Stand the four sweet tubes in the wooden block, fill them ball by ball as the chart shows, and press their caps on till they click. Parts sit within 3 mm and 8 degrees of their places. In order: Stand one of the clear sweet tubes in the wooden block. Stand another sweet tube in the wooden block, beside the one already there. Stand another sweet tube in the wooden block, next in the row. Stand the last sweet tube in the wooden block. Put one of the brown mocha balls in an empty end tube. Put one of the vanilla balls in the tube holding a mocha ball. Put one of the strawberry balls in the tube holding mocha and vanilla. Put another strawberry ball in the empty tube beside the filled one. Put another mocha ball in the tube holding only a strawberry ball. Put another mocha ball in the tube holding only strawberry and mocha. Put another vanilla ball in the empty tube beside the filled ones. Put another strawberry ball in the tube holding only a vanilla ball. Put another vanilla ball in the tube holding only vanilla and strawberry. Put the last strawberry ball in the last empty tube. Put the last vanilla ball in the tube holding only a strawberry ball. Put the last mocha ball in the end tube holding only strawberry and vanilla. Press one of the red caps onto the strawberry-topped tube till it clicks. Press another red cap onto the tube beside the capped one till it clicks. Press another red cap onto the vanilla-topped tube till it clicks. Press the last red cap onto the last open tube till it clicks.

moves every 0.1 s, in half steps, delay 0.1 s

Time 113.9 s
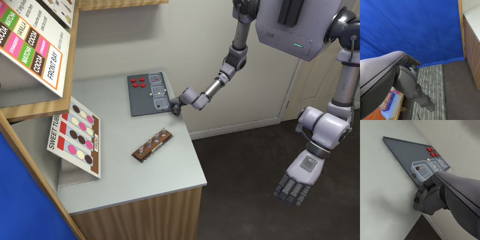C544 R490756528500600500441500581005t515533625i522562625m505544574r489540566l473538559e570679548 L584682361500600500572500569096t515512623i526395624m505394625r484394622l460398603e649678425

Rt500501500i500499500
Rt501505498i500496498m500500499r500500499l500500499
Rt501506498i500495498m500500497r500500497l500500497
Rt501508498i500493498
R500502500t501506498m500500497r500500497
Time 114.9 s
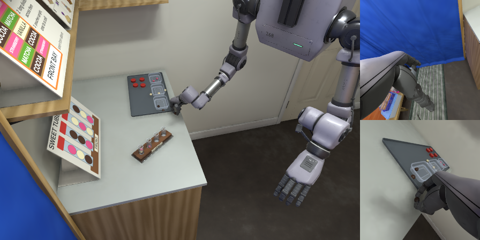C544 R490754528500600500441500581002t515535624i522561625m505544568r488541560l473538555e571679548 L584682361500600500572500569096t515512623i526395624m505394625r484394622l460398603e649678425

R500474500
R500482500
R500492500
hold
hold
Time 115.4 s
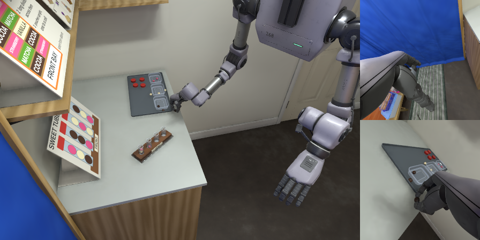C544 R490749528500600500441500581002t515535624i522561625m505544567r488541559l473539554e571679550 L584682361500600500572500569096t515512623i526395624m505394625r484394622l460398603e649678425

R496490492
R489480481
R478472457
R470470437
R460466416
R453468407
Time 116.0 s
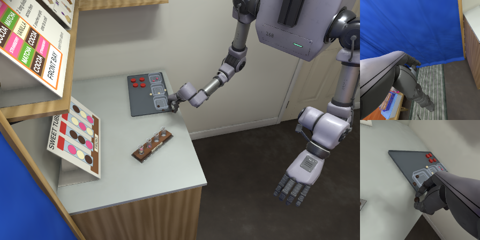C544 R486744520500600500441500581002t515535624i522561625m505544567r488541559l473539554e568680543 L584682361500600500572500569096t515512623i526395624m505394625r484394622l460398603e649678425

R449470399
R452472402
R452472402
R452474402
R451474400
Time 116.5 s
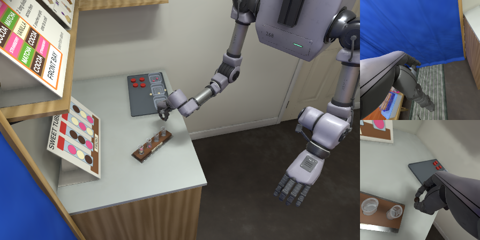C544 R473736495500600500441500581002t515535624i522561625m505544567r488541559l473539554e556680519 L584682361500600500572500569096t515512623i526395624m505394625r484394622l460398603e649678425

R451476400
R451484400
R453494407
R465516429
R478532454
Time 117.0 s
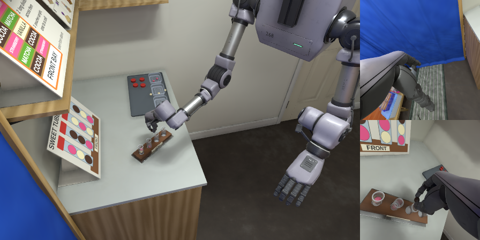C544 R460732469500600500441500581002t515535624i522561625m505544567r488541559l473539554e540670496 L584682360500600500572500569096t515512623i526395624m505394625r484394622l460398603e649678425

R491534477
R496524492
R500514500
R501508503
hold
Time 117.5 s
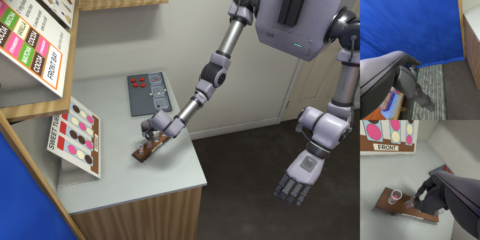C544 R457738462500600500441500581002t515535624i522561625m505544567r488541559l473539554e533663489 L584682361500600500572500569096t515512623i526395624m505394625r484394622l460398603e649678425

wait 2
Rt501503499i500497499
Rt499500500i500499500
Rt500499500i500501500
Ri500501500
Rt501499500i500501500
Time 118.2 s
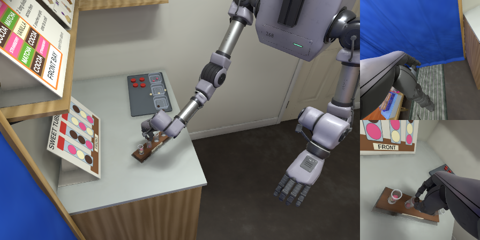C544 R457738463500600500441500581004t514534624i522561626m505544567r488541559l473539554e533663489 L584682361500600500572500569096t515512623i526395624m505394625r484394622l460398603e649678425

Rt500499500i500501500
Rt500496500i500504500
hold
Rt500496500i500502500m500500503r500499503l500499503
Rm500500505r500499505l500499504
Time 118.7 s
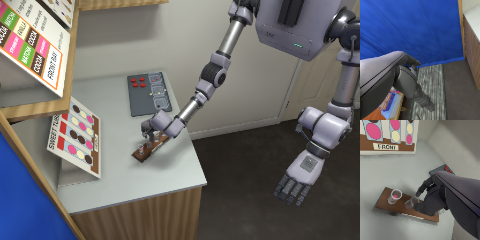C544 R457738463500600500441500581009t514530624i522565626m505544567r488541559l473539554e533663489 L584682361500600500572500569096t515512623i526395624m505394625r484394622l460398603e649678425

Rm500500506r500499505
R500498500t501499500r500500504l500500502
R501492503500498500500l500500502
R500484507500496500500m500500501
R504480527500490500500
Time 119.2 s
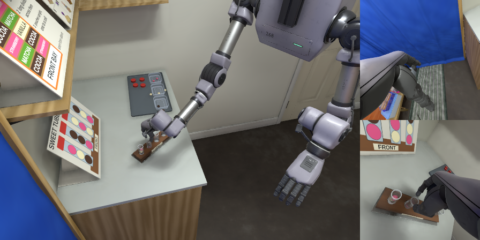C544 R457738463500600500441500581011t515528624i522565626m505544573r489540565l473538559e534664489 L584682361500600500572500569096t515512623i526395624m505394625r484394622l460398603e649678425

R509480556500482500500
R515490582501472498500
R518500593500464500500
R517508595500462500500
R518516593502460501500
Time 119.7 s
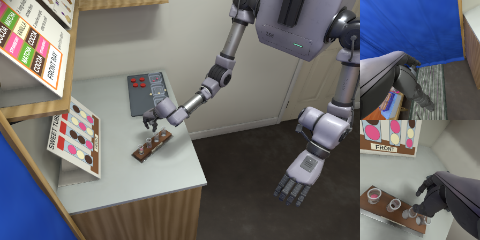C544 R459734478500600500426501568011t515528624i522565626m505543574r489540566l473538560e545675507 L584682361500600500572500569096t515512623i526395624m505394625r484394622l460398603e649678425

R513516585500462500500
R514516584500462500500
R513514585500460500500
R514514584500460500500
R514516584500462500500
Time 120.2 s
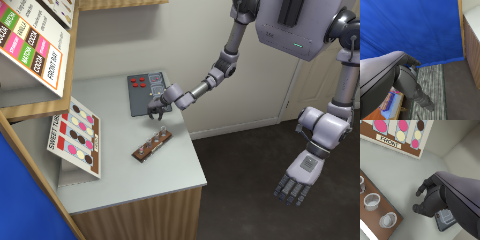C544 R464738501500600500407500537011t515528624i522565626m505543574r489540566l473538560e555680536 L584682361500600500572500569096t515512623i526395624m505394625r484394622l460398603e649678425

R515516586500462500500
R517518590500460500500
R516520592497462501500
R515524586497468501500
R512524573500474500500
